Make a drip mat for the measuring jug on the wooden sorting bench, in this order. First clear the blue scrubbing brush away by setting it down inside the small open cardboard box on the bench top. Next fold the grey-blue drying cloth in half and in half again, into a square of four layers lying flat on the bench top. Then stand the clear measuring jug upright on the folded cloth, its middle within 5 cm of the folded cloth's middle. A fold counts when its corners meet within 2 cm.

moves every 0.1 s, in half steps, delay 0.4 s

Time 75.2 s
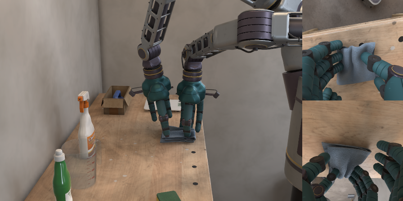C520 R515660628518598510491491599130t500420732i537578735m500577735r463577734e536483566 L544667623497600498476497403050t500538731i537461734m500460734r463460734e584540528

L506494506472498508500e532506595
L504494504478500508500
L504494502484500506500t500503500i500499500m500499500r500499500
Lt500508500i500493500m500492500r500493500
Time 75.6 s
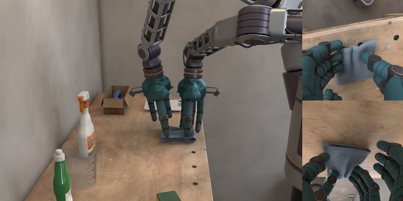C520 R515660628518598510491491599130t500420732i537578735m500577735r463577734e535483565 L544665624493598483477482405051t500540732i537461734m500461734r463460734e587539543

R502496498 L502498498496500502500t500511500i500490500m500488500r500488500
Lm500486500r500487500
Lt500505500m500488501r500489501
L504500500m500490501r500493501
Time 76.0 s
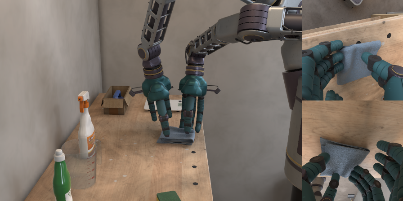C520 R515660628518598510491491599130t500420732i537578735m500577735r463577734e535483565 L545664625490595470478469408051t500541732i537461734m500461734r463461734e591539554

L504496500500500500500
Lm500493502r500499500
Lr500501500
Lr500504500
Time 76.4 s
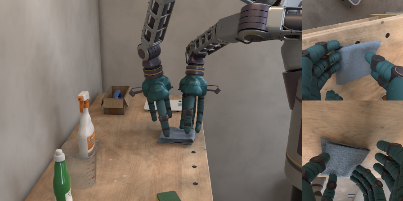C520 R515660628518598510491491599130t500420732i537578735m500577735r463577734e535483565 L544664624489595470478468408070t500550732i537452734m500452733r463448734e591539554

Lm500498501r500505500
R502500498 Lm500499501
R500508496e490516508 Lm500500501
R498514494e488516514 Lm500501501r500502500
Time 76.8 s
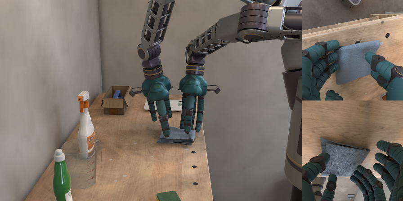C520 R515660628518598510491491599130t500420732i537578735m500577735r463577734e535483565 L544664624489595470478469408075t500551732i537452734m500447735r463447735e591538554

R498516496e488516518
R500514494e490514514 Lm500501500
R498508496e492514508 Lm500501500
R494500494t500499500e494512502 L502498498m500501499
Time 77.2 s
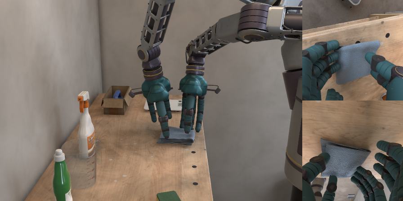C520 R515662628518598510491491599130t500420732i537578735m500577735r463577734e534484566 L545664624489595470478469408073t500551732i537452734m500449735r463451735e591538554

R492496494t500499500e494512498 Lm500501499
R492496494e494510500 Lm500501500
R496498494e496506506
R500498496e496506508
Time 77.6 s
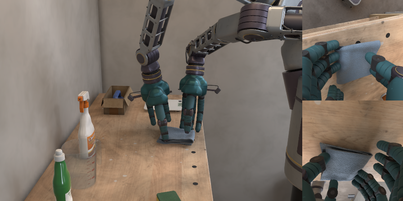C520 R514665627519598510491491599129t500420732i537578735m500577735r463577734e534486567 L545664624489595470478469408072t500551732i537452734m500450735r463451735e591539554

Re496506506
hold
hold
hold
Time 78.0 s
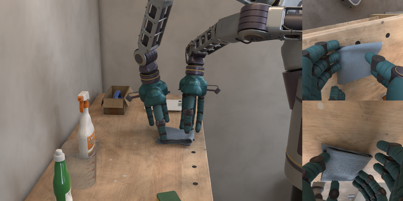C520 R512665626518598510490491599129t500420732i537578735m500577735r463577734e534486567 L544664624490595470478468408070t500551732i537452734m500452735r463452735e591539554

R502496500
R500496500
Rt500498500
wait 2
R500498498502500500500 L504498500t500502500i500498500m500498500r500498500
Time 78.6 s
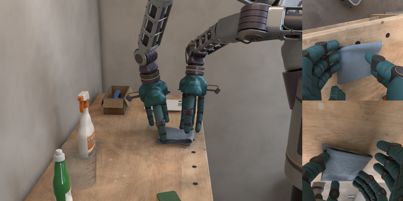C520 R512665626518598510491492599129t500420732i537578735m500577735r463577734e534485568 L544664624490595470478468408070t500551732i537452734m500452735r463452735e591539554

R498500498
R496498498 L504498502
R494498500e494512500 L504500502m500497500e502522506
R494496500 Le502520504
R496498498t500501500 L504498500m500497500
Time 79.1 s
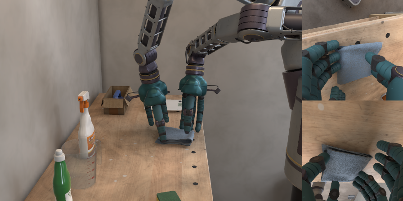C520 R511665625518598511491491599130t500419732i537578735m500577735r463577734e533486567 L545664624490595470478468408071t500551732i537451734m500452735r463451735e591539554

hold
Lm500497500
hold
hold
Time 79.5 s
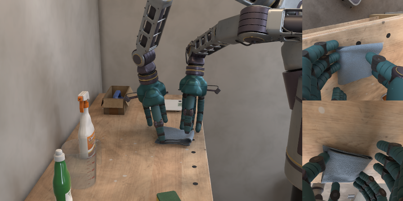C520 R510665625519598511490491599131t500418732i537578735m500577735r463577734e533487567 L545664625490595470478468408073t500552732i537450734m500451734r463450735e591540554

R504490500 L504486500t500506500i500494500m500494500r500494499
R504484500 L508474502t500512500i500489500m500490500r500489499
R506478500 L512462502504500500500t500517500i500484500m500486500r500484500
R510476500 L520460500510500500500t500519500i500482500m500483500r500482500e487478464
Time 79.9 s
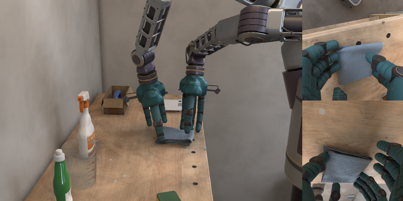C520 R509665625519598511490491599130t500419732i537578735m500577735r463577734e533487567 L545664625490595470478468408075t500552732i537450734m500448734r463450735e591540554

R516480500 L532472489522502500500t500519500i500482500m500483500r500482500e473478416
R520486498500500500500 L546488481532504497500e466484373
R520488498 L548498477538504495500m500493500r500493500e468496361
R516490500 L544506481536504493500e478512368
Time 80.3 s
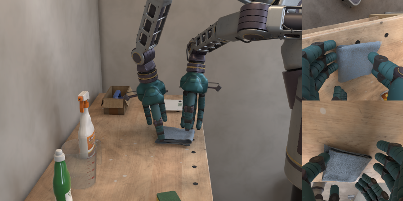C520 R510662625518598511490491599130t500419732i537578735m500577735r463577734e535484566 L546659625489595472478470407098t500564732i537438734m500437734r463438734e590535549

R512494502 L534520485528504494500e486528404
L522528492520502494500e493538430
L512526496514500496500
L508524496510500496500
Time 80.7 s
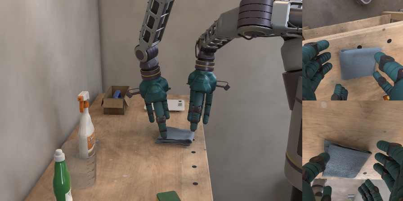C520 R513660625518598511490491599130t500419732i537578735m500577735r463577734e536481567 L554657623488599494476491403128t500579732i537423734m500423734r463423734e583532522

L506512498
hold
hold
hold
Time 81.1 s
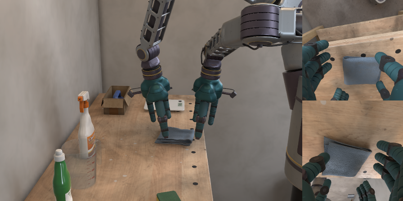C520 R514660625518598511490491599130t500419732i537578735m500577735r463577734e536481567 L558663622489599508474505404129t500580732i537423734m500422734r463422734e582537511

R502504502
R502510502 L502498498
R502514502 L496498500
R502512502 L490496500
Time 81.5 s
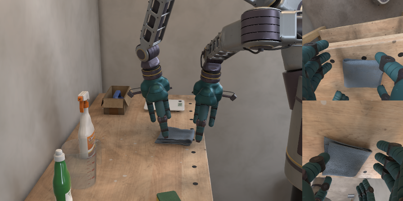C520 R514660625518598511490491599130t500419732i537578735m500577735r463577734e536481567 L558664621491599510474507404129t500580732i537423734m500422734r463422734e582538510

R504510502 L486496500
R504506500 L484496500
R502502500 L482496502
L482496502500500502500
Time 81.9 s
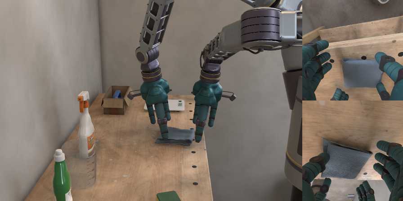C520 R514663626519598511490491599130t500419732i537578735m500577735r463577734e535484567 L557664621491599510474507404129t500580732i537423734m500422734r463422734e582538511

L482498502
L482498502
Rt500501500 L484498500
L488500500e498514504
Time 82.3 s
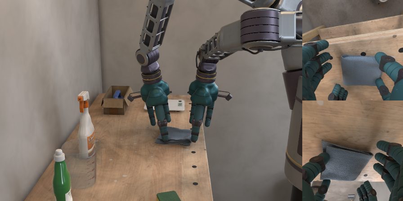C520 R514665626518598511490491599130t500419732i537578735m500577735r463577734e534485568 L553664622491599509474507404129t500580732i537423734m500422734r463422734e582538512

L492504500e500518504
L496506500
L496506502t500501500
L496502502
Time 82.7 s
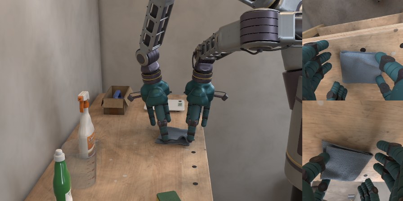C520 R514665626518598511490491599130t500419732i537578735m500577735r463577734e534485568 L549665622491599509474507404129t500580732i537423734m500422734r463422734e583539513

L500500500
hold
Lt500501500
hold
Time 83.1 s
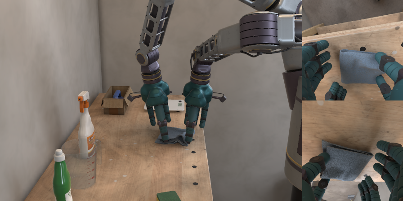C520 R514665626518598511490491599130t500419732i537578735m500577735r463577734e534485568 L547666622490599509474506404129t500580732i537423734m500422734r463422734e583541514

hold
L500494496506500500500t500498500i500502500m500502500r500502500
Rt500501501 L500492492510502498500t500497500
R502496498502502498500 L500490490512502496500t500498500i500503500
R502494498504502496500 L502490492512502496500t500496500i500506500m500505500r500505500
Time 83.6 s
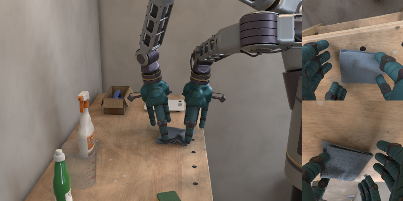C520 R514665626518598511490491599130t500419732i537578735m500577735r463577734e534485568 L547666622490599509474506404129t500580732i537423734m500422734r463422734e583541514

R502494498506502494500 L502490494510500498500m500505500r500505500
R502494500506502492500 L500490494510500498500i500506500m500505500r500505500
R502496500506502492500 L502490494512500496500t500497500i500505500m500505500r500505500
R502496498506504492500t500500499 L500490492512500496500t500495500i500505500m500505500r500505500
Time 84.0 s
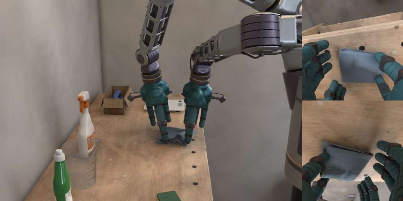C520 R514665625519597511491491599129t500420732i537578735m500577735r463577734e534486566 L547665621491599515473512404126t500578732i537425734m500424734r463424734e582542506

R502494498508504490500 L500490492512498498500i500505500m500505500r500505500
R500494498508502490500 L498490494512492498500t500495500i500505500m500505500r500505500
R500494498508502492500 L496490494512486498500t500495500i500505500m500505500r500505500
R502494498508502492500 L492492494510482498500t500495500i500505500m500505500r500505500e504520474
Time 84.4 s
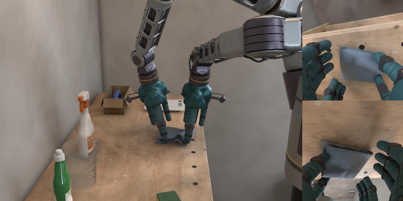C520 R514664625525596514492488599129t500420733i537578735m500577735r463577734e533490560 L547664620493597522474519405117t500575732i537432734m500430734r463430734e583543499

R502494498508504492500t500499500 L490494494508478500500t500495500i500504500m500505500r500505500e504514480
R502494498506504492500 L490498494504474502500t500495500i500505500m500505500r500505500e502508492
R500494498506502494500 L490494496502472504500t500495500i500504500m500505500r500505500e500496500
R502498500504500496500 L494502494502470502500t500495500i500505500m500505500r500505500e498498506
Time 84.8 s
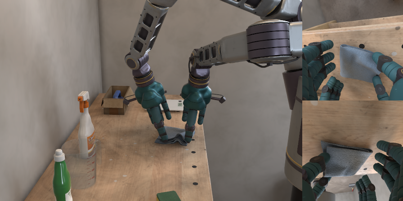C520 R513663625532593518494483598129t500420732i537578735m500577735r463577734e532496553 L545662619493595529481527406106t500570732i537437734m500436734r463436734e584545492

R502496500504500496500 L492498494502470504500t500495500i500504500m500505500r500505500
L492496492502472504500t500495500i500505500m500505500r500505500
L494494494504472504500t500495500i500505500m500505500r500505500e500506502
R504498500 L494498492504472502500t500493500i500505500m500505500r500505500
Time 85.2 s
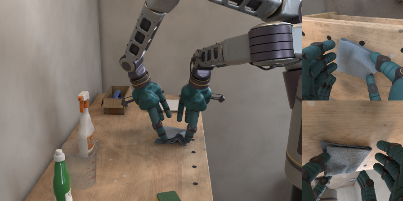C520 R513663625537590521495479598130t500420732i537578735m500577735r463577734e531501549 L542662618486594530500530405095t500564732i537442734m500441734r463441734e584545491

L494498492504472504500t500495500i500505500m500505500r500505500
L496500490502472504500t500495500i500505500m500505500r500505500
L498496490504472504500t500495500i500505500m500505500r500505500
L498496490504472504500i500505500m500505500r500505500
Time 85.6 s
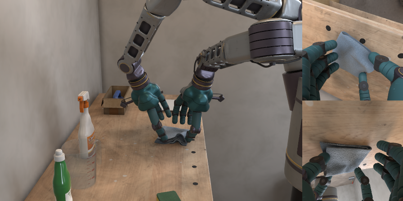C520 R513662625539589522495478597130t500420732i537578735m500577735r463577734e531502548 L540662616477593528520532408084t500559732i537447734m500447735r463447735e584544490

L498498488504472504500t500495500i500504500m500505500r500505500
L500498490504472504500t500496500i500505500m500505500r500505500e500518504
L500498490504472504500t500495500i500504500m500505500r500505500e500522506
Rt500499501 L502498490504472504500t500493500i500505500m500505500r500505500e500520506
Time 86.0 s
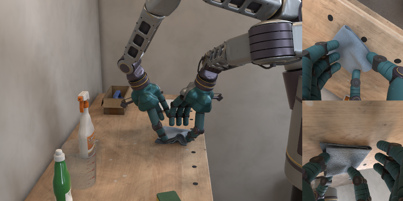C520 R513662625539590522495478597130t500420732i537578735m500577735r463577734e531502548 L538662614469592525539536415073t500553732i537453734m500452735r463452735e584544490

L502496492504472506500t500495500i500504500m500505500r500504500e500520508
L502498490504472506500t500495500i500505500m500505500r500505500
L500500492502472502500t500495500i500504500m500504500r500504500
L502502492498472498500i500505500m500505500r500505500
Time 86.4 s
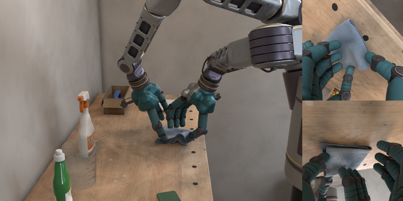C520 R513662625539590522495478597130t500420732i537578735m500577735r463577734e531502548 L537662612462590520555540426062t500549732i537458734m500458735r463458735e584548490

Rt500501500 L502502494498472496500t500496500i500504500m500504500r500504500
L502502494498472496500t500496500i500504500m500505500r500505500
L502500492500472496500t500496500i500504500m500504500r500504500e497496532
Rt500500499 L502500492500472496500t500496500e495476538
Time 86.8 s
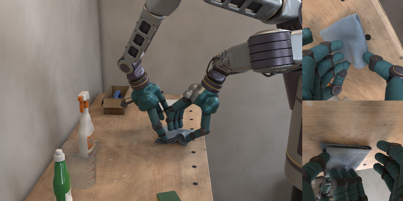C520 R513662625539590522495478597130t500419733i537578735m500577735r463577734e531502548 L536663610457589514568543441050t500542732i537463734m500464734r463463734e584551493

Rt500500499 L500498492502472496500t500496500e496484530
L500498494502472496500t500496500
L500498494502476494500t500499500m500501500r500501500
L500498496502480494500t500497499i500503499m500503499r500503499
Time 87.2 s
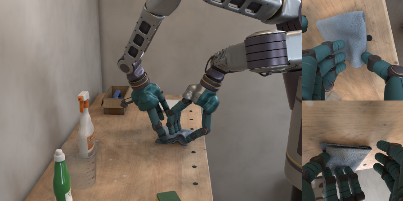C520 R513662625539590522495478597130t500419732i537578735m500577735r463577734e531502548 L536664608458591505581540457041t500538731i537468734m500469734r463469734e583549500

L498498498502486492500t500501500i500499500m500500501r500500501e498500518
L500500498500490492500t500496500i500501500m500501500r500501500
L500498498t500493498i500503499m500503499r500503499e500496512
L502494500500498498500t500490497i500505499m500505498r500505498e500496508
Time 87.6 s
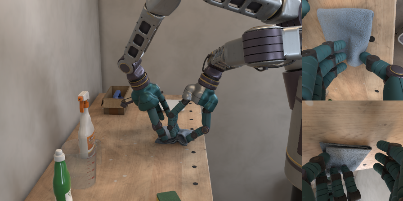C520 R513663625539590522495478597130t500419732i537578735m500577735r463577734e531502548 L536664606461592498589537474036t500535731i537469734m500470734r463470734e583550503

Lt500492498m500505499r500505499e500498504
Lt500497500i500502500m500502500r500502500
Lt500501501
Li500500501
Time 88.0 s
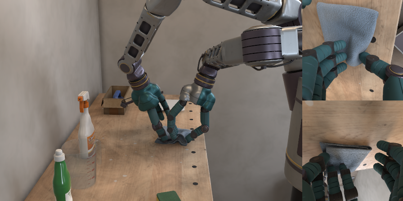C520 R513662625539590522495478597130t500419732i537578735m500577735r463577734e531502548 L535664606466594496592533480030t500531731i537471734m500472734r463472734e583548505

Rt500500501 Lt500503502
Lt500500501i500501500m500501500r500501500
L504498500t500496499i500503499m500503500r500503500
Lt500493498i500504499m500504500r500504500
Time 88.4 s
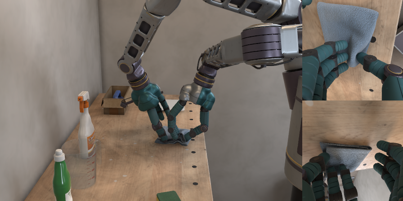C520 R513662625539590522495478597130t500420732i537578735m500577735r463577734e531502548 L535664606466594496592533480023t500526730i537474733m500475733r463475733e583548505

L506498500t500493497i500504499m500504499r500504499
L506498498t500494498i500504499m500503499r500503499
L506498498i500503500m500503500r500503500
L506496498r500502500
Rt500500499 L508496500t500498500i500502500m500503500r500502500
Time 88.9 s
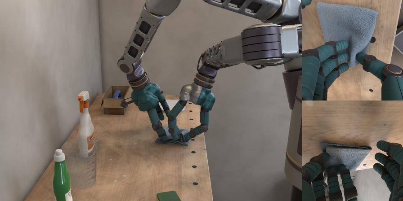C520 R513662625539590522495478597130t500420732i537578735m500577735r463577734e531502548 L536665606466594496592533480016t500523729i537477733m500478733r463478733e583548505

Lt500498500i500502500m500503499r500502500
Lt500498500i500502500m500503499
Lt500497500i500502500m500504499r500502500
L502492498500500502500i500502500
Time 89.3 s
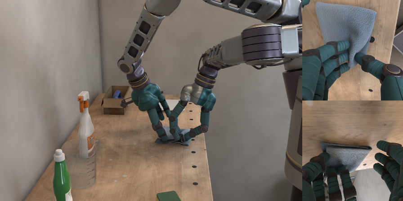C520 R513662625539590522495478597130t500420732i537578735m500577735r463577734e531502548 L536665606466594496592533480011t500519728i537480733m500480734r463481733e583548505

L498488496500500504500t500497500m500504499r500502500
L496488494500500506500i500502500m500504499r500502500
L494490492500500506500t500497499i500502500m500505499
L494492492500500508500i500502500r500502500
L492492492500500508500t500497499i500502500m500505499
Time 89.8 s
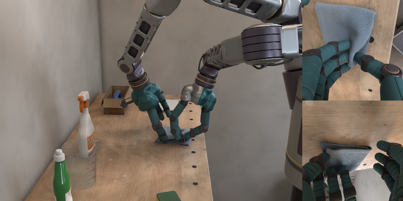C520 R513663625539590522495478597130t500420731i537578735m500577735r463577734e531502548 L536664606465594496592534480008t500517729i537483733m500481734r463483733e583547505

Rt500499501 L494496492500502508500r500502500
L496496494
Lt500496500i500501500m500505499
hold
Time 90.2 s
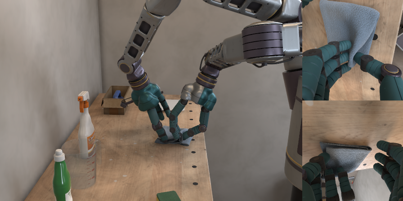C520 R513662625539590522495478597130t500420731i537578735m500577735r463577734e531502548 L534663604461592496590538480007t500517729i537485733m500482734r463485733e583546503

Lt500496499i500501500m500506498r500501500
Lt500495499i500502500m500507498r500502500
R502494500 Lt500495498
R500488500t500500499
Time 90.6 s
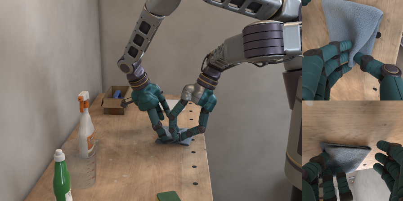C520 R513662625539590522495478597130t500419732i537578735m500577735r463577734e531502548 L533663603458591497589540480006t500516729i537486733m500482734r463486733e583546502

R500484500 Lt500495498i500502500m500508498r500501500
R498478500 Lr500501500
R500476500
R500476500 Lt500494498m500508497r500501500
R502482500
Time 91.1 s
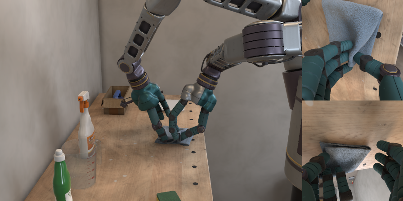C520 R513661625538590522495478597130t500419732i537578735m500577735r463577734e531501548 L533663603458591497589540480005t500516730i537487733m500482735r463488733e583546502

hold
R502494500 Li500501500r500501500
Lm500509497
hold
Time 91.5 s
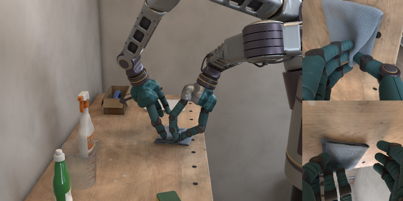C520 R512657625538590522495478597130t500419731i537578735m500577735r463577734e533498548 L533663603458591497589540480005t500516730i537489733m500482735r463489733e583546503

R504498500500502498500 L502498498504500502500
R504498498 L502502496510500504500
R502502496 L502506492516502506500
R502506496 L502508492520504508500t500494498
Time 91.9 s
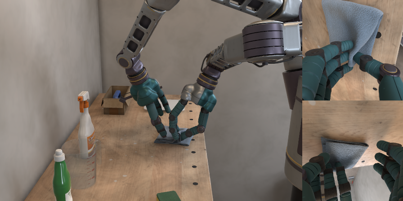C520 R512657625539590522495478597130t500419731i537578735m500577735r463577734e533498548 L533663603458591497589540480005t500515730i537489733m500482735r463490733e583546502

R504508498 L502508492522506508500e511534434
R504510500 L502510494520504506500e513536436
R504512502 L502508494518504506500t500494498i500501500r500501500e513532448
R502510502 L502504496514502504500e511524460
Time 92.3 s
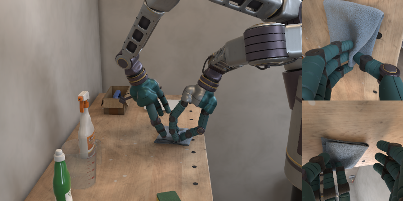C520 R512658624540589522496478597130t500419731i537578735m500577735r463577734e532500548 L533664603455589504588545482005t500515730i537489733m500482735r463490733e584548494

R502508500 L504502498508502502500t500494498
R502504498 Lm500510497
R500500498 Lt500494498
R496498500
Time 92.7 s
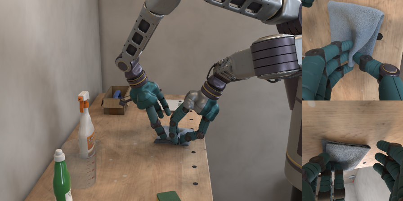C520 R512661624540589522496478597130t500419731i537578735m500577735r463577734e531503548 L532666602451586517585551486005t500515730i537490733m500482736r463490733e586554482

R492496500t500500501 Li500501500r500501500
R490496500
R492496500 Lm500511496
R494496500t500501500 Lt500493497i500501499
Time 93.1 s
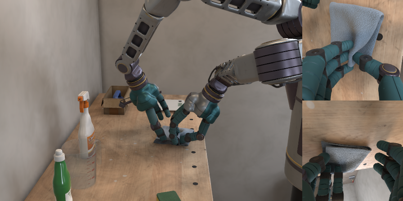C520 R512662624540589522496478597130t500419731i537578735m500577735r463577734e531503548 L532667602451585520585552487005t500514730i537490733m500482736r463491733e587555481

hold
hold
R502498500
hold
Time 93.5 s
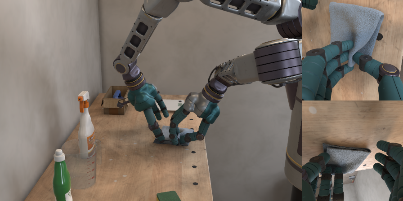C520 R510662624540589522496478597130t500419732i537578735m500577735r463577734e530504549 L532667602451585520585552487004t500514730i537490733m500481736r463492733e587555481

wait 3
L502498498
hold
hold
Rt500499500 L502498500
hold
hold
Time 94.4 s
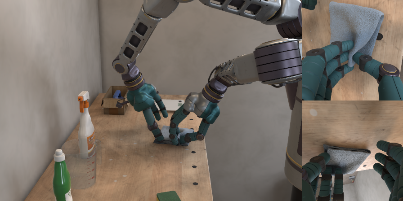C520 R509662624540589522496478597129t500420732i537578735m500577735r463577734e530505549 L532667602451585520585552487004t500514730i537491732m500481736r463492733e587555481

hold
R500498500
R498498500
R496498500
R498498500
R498498500
R500496500500498502500 L504492500500500498500t500496499i500499501m500509497r500498500
L506488498500500496500t500501500i500495501m500505498r500495501
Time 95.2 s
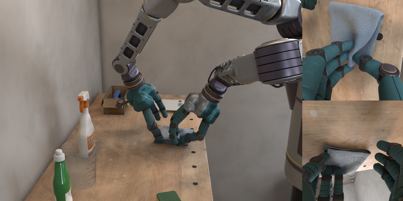C520 R508663624540589522496478597130t500420732i537578735m500577735r463577734e530505549 L532667602451585519585551487004t500514730i537491732m500481736r463492733e587555481

L508486498500500494500t500508502i500490502m500499499r500489502
L510488500500500494500t500505502i500493502m500502499r500493502
Rt500500499 L510486500500502494500t500510501i500491501m500496498r500490501
L510488500498502494500t500505500i500497500m500499498r500497500
